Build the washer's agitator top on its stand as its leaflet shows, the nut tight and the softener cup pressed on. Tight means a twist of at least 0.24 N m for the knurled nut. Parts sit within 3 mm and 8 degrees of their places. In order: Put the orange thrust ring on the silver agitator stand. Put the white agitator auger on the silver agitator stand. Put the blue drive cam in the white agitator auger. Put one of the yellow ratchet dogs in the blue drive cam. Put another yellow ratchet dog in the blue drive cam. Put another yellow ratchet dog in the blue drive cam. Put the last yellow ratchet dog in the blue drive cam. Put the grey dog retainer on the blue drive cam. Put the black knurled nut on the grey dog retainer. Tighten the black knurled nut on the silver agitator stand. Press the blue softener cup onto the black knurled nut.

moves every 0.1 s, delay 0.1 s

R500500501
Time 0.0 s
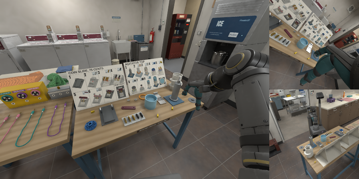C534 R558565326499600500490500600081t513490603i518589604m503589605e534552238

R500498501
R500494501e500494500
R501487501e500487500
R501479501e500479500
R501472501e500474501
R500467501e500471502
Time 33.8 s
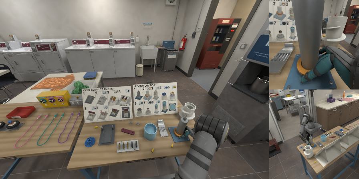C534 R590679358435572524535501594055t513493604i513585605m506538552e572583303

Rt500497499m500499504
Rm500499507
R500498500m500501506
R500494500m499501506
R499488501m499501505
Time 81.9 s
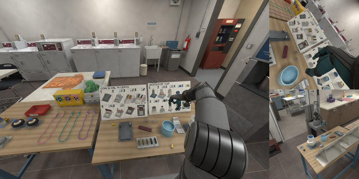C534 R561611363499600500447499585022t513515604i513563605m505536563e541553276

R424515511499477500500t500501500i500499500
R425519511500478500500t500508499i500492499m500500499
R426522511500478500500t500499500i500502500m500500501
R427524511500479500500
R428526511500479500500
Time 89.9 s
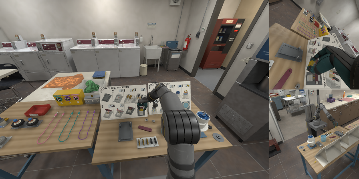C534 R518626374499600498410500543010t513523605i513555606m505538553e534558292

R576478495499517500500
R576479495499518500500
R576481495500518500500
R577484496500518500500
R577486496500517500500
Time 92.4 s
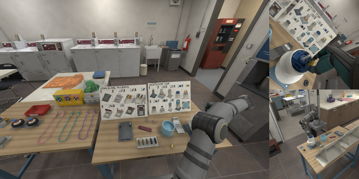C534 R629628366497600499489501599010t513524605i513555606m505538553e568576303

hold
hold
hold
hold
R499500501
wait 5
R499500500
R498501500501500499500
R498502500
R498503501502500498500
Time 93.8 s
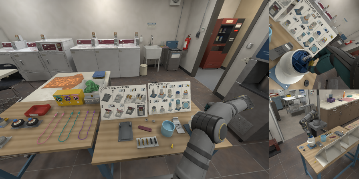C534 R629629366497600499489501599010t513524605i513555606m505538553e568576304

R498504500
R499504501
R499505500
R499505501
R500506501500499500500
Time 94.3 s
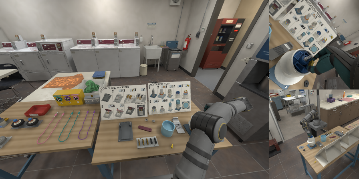C534 R628630366499600501490499599010t513524605i513555606m505538553e566575303

R500506501
R500505500
R500503500
hold
hold
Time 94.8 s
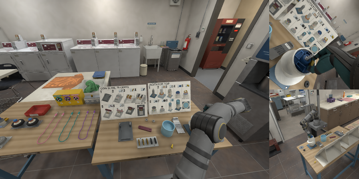C534 R628632366499600501489499599010t513524605i513555606m505538553e567575304

Rt501506499i500494499
Rt501500500i500500501
Rt500499500i500501500
Rt500498500i501501500
Rt500498500i500502499
Rt500497500i500503500
Rt500494500i500506500m500499503
Rt500494500i500505500m500499506
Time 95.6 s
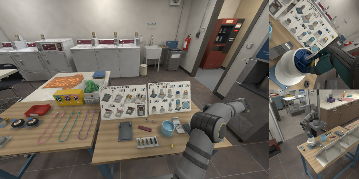C534 R628632366499600501489499599014t513521605i513558606m505538553e567575304

Rt500496500i500502500m500499507
Rm500500505
R500495500m500500504
R500487500
R499477500
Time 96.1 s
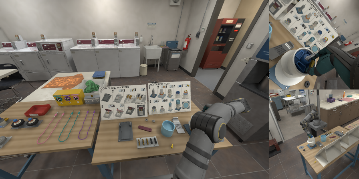C534 R628633366499600501489499599020t513517605i513562606m505536561e567575304

R499468500t500501500
R497463499500503500500
R493460496500508500500
R487463490500514500500
R480471482499520500500
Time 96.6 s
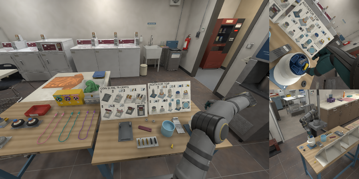C534 R627621366499600501491499600020t513516605i513562606m505536562e565572302

R474482474499524500500
R470494468499526500500e451463463
R467508466499527500500
R466523465499527501500
R466539467499526501500
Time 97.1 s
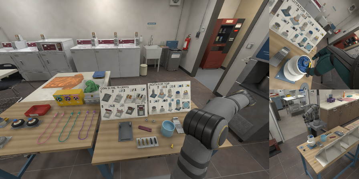C534 R618614357500600501522499598020t513517605i513562606m505536562e549559290

R468553470499524501500
R472564475500521501500
R477570480500517500500
R483573485500514500500
R489574489499511500500
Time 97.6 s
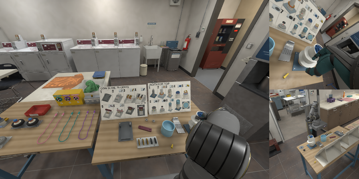C534 R606634346499600501551500586020t513517605i513562606m505536562e543553275

R494571492499509500500
R496565495499507500500
R497555496499506500500
R498543497
R499529498499503500500
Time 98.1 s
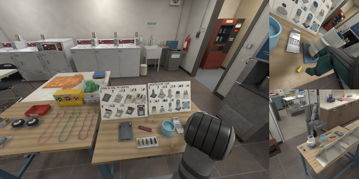C534 R603660343499600501561500579020t513517605i513562606m505536562e547556286

hold
hold
R501501501
hold
hold
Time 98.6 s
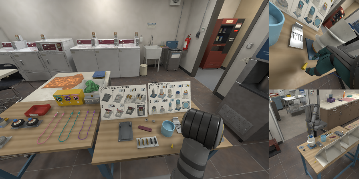C534 R603667342499600500563501578020t513517605i513562606m505536562e548559292

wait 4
R499507500
R499513501
R498518501
R499519501
R499517501
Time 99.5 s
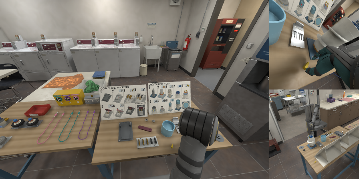C534 R602670342499600500563501578020t513517605i513562606m505536562e548561295

R500515500
R500510501
hold
hold
hold
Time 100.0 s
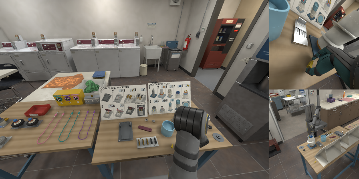C534 R602676342499600500563501578020t513517605i513562606m505536562e547565301

R500500500
hold
Rt500503500i500496500
Rt500506500i500493500
hold
Rt500505500i500493500
Rt500505500i500493500
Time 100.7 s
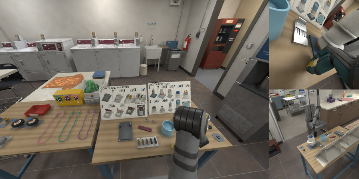C534 R602676342499600500563501578012t513521605i513556606m505536562e547565301

Rt500503499i500495498
Rt500507498i501492497m500500498
Rt501512497i502489496m500500497
Ri501490497
Rt501513497i501489497m500500497
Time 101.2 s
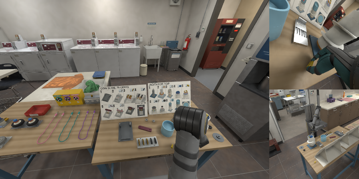C534 R602676342499600500563501578010t513522605i514554605m505536560e547565301

Rm500500497
hold
Rt501512497m500500497
hold
hold
R500491501t500511497m500500498
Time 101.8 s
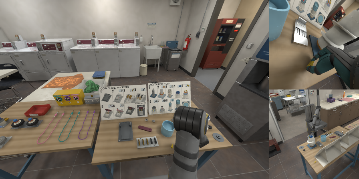C534 R602676342499600500563501578010t513523605i513554606m505536555e547565301

R500481501
R500468501501499500500
R500459501500498500500m500501499
R501453502500496500500e502477454
R503450503500495499500
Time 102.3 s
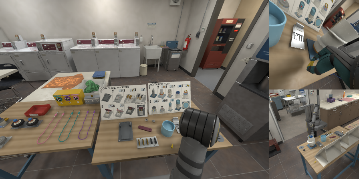C534 R602667343498600500562501578010t513523605i513554606m505537553e547560293

R504447504500494499500
R504442506500493500500
R505436508500491500500
R507431510499488500500
R510430513499486500500
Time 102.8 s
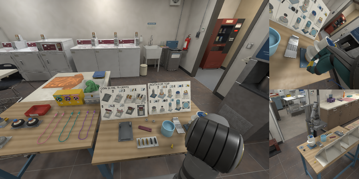C534 R603644345499600502554499584011t512523605i513554606m505537553e544554279

R514433518498482500500
R517438523499479500500
R517446527499476500500
R517455529500475500500
R517467528500475500500
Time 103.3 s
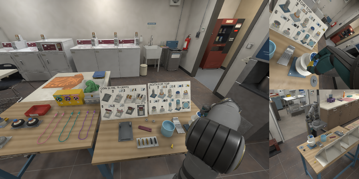C534 R609620353499600500531501595011t512523605i513554606m505537553e544554279

R517480528500474500500
R516493526500475500500
R513505523500477501500
R510516518501480501500
R506525512501485501500
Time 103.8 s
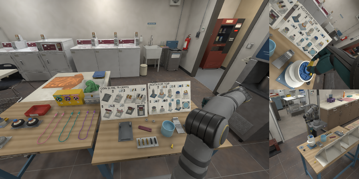C534 R615614363499600498498502600011t512523605i513554606m505537553e553561293

R504532507501490500500
R502534503
R501531501
R501525500
R501516500
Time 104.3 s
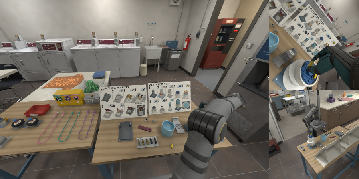C534 R616626365499600499487501599011t512523605i513554606m505537553e558566298

hold
hold
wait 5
R499500501500501500500
R499501501
R498502500500502500500
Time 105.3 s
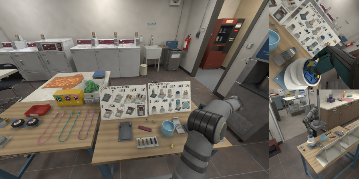C534 R617629365499600499487500599011t512523605i513554606m505537553e559567299

R498503500500502500500
R498504500500502500500
R499504500
R500505500
R500505499
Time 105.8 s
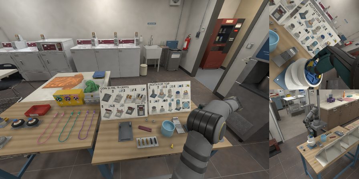C534 R616630365499600499490500599011t512523605i513554606m505537553e558566299

R500505499e498502504
R500505499e498502504
R500505500e499502503
hold
hold
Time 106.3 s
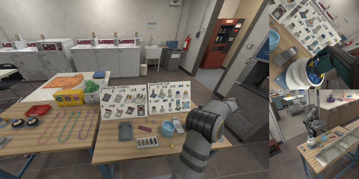C534 R616632364499600499490500599010t512523605i513554606m505537553e558567300

hold
R500500501
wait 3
R500500500
hold
Rt501506499i501494499
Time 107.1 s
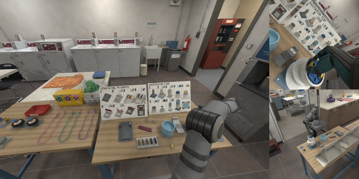C534 R616632365499600499490500599011t512523605i513554606m505537553e558567300

Rt500499500i500499500
Ri500501500
Rt500498500i500501500
Rt500498500i500502500
Rt500497500i500503500
Rt500494500i500507500m500500503
Ri500505500m500500505
Rt501494500m500500505
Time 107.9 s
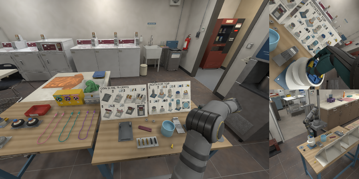C534 R616632364499600499490500599018t512518605i513560606m505537554e558567300

Ri500502500m500500505
Ri500502499m500499504
Rt502495500m500499503
R499496500m500500502
R499489500i500502500
